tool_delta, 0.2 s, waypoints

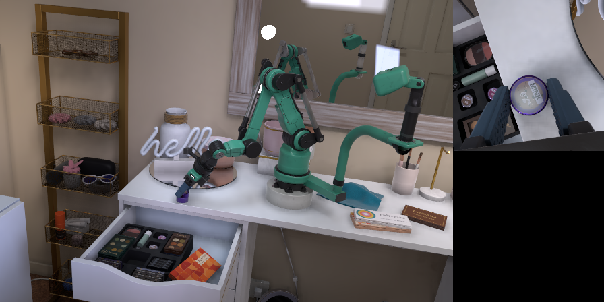R -83 542 1137, -50 84 22, 40 0 92, 36. Camera 1324, 3 34 94, 100 -8 0

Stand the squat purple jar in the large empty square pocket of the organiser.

R500500500500500500490
